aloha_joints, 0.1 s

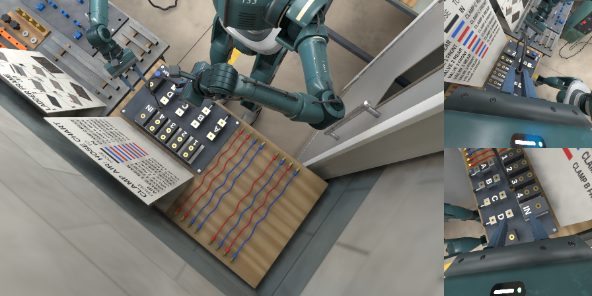R joints 73 58 -79 100 107 -60 -46, 483 -171 182, 10 61 -79, 99 -17 -1, 45. L joints 105 43 -73 100 115 -77 -12, 458 71 441, 16 -60 -79, -97 -26 0, 14. Torso joints 485. Base. Camera 640 366 1208, -15 -12 -98, -62 79 0
[1.827, 0.748, -1.276, 1.739, 2.005, -1.342, -0.213, 0.13, 1.275, 1.010, -1.384, 1.745, 1.873, -1.039, -0.810, 0.41, 0.485, 0.000, 0.000, 0.000]

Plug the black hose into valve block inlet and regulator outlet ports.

[1.827, 0.749, -1.275, 1.739, 2.006, -1.341, -0.213, 0.00, 1.253, 0.957, -1.402, 1.742, 1.826, -0.998, -0.766, 0.38, 0.485, 0.000, 0.000, 0.000]
